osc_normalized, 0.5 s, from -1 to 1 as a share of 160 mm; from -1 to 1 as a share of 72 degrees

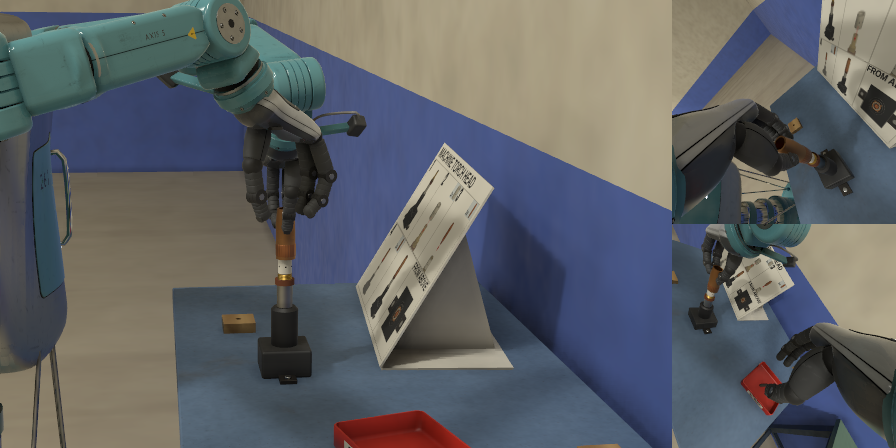R 423 -287 296, 1 0 -100, 89 46 0, 40, tips 15 19 124, 24 74 125, 6 74 125. L 452 -3 217, 0 0 -100, 12 -99 0, 18, tips 14 -30 124, 23 -63 125, 6 -63 124. Base. Camera 303 -1497 545, 14 97 -22, 99 -14 2

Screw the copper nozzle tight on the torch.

[0.000, 0.000, 0.000, 0.000, 0.000, 0.000, 0.16, 0.000, 0.000, 0.000, 0.000, 0.000, 0.000, 0.000, 0.000, 0.000, -0.005, 0.012, -0.027, 0.000, 0.000, 0.001, 0.94, 0.000, 0.000, 0.000, 0.000, 0.000, 0.000, 0.000, 0.000, 0.000, 0.000, 0.000, 0.000]
